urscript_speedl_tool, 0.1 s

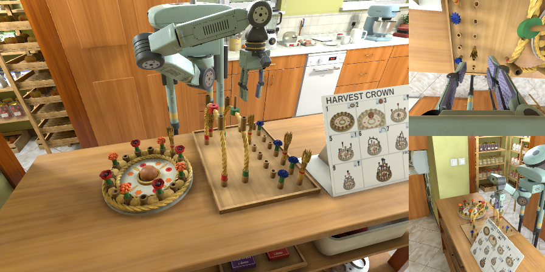R 154 297 731, -1 100 0, -96 -1 -28, 44. Base. Camera 522, -2 54 84, 100 4 0

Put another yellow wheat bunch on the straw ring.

speedl(in_tool([0.001, -0.023, 0.225, 0.01, 0.03, 0.13]), a=5)
rq_move(162)
set_base([0.000, 0.000, 0.00])
